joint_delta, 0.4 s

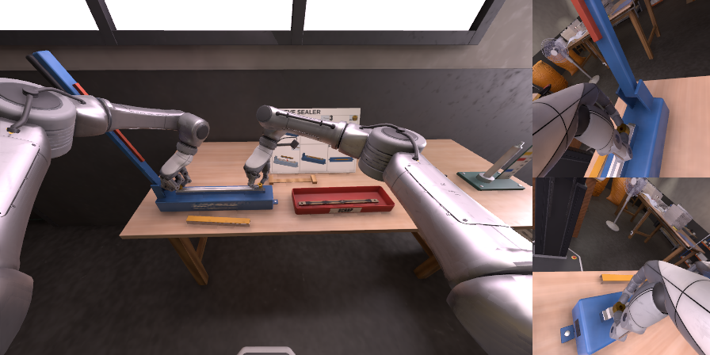R joints 85 27 -70 69 124 -84 -80, 635 27 94, 0 0 -100, -73 69 0, 5, tips 17 35 122, 19 64 124, 7 48 68, -11 46 60. L joints 96 50 -112 67 -72 102 -16, 625 322 93, 0 0 -100, 72 -69 0, 4, tips 17 -37 122, 18 -66 123, 7 -49 67, -11 -47 60. Torso joints 703. Base. Head 0 40. Camera 143 1 551, 76 0 -65, 0 -100 0

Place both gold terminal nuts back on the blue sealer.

R500500500500500500500501t500499500i500501500m500500500r500500500 L500500500500500500500501t500501500i500499500m500500500r500501500 B500500500
